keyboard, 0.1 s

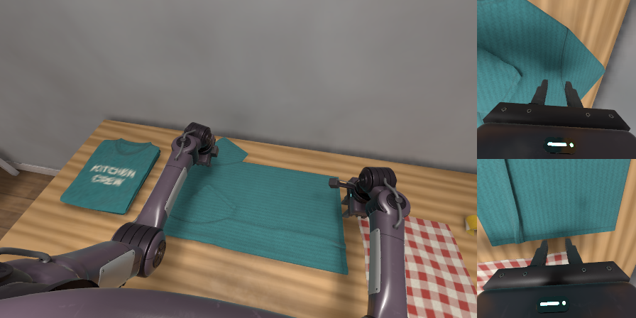R 361 689 331, 2 100 9, 20 -10 98, 35. L -113 693 544, 6 96 28, 19 -29 94, 34. Base. Head 12 52. Camera 1606, 0 78 62, 100 0 0

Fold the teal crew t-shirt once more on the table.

R> w1 L> w1 B 7 0 0.0
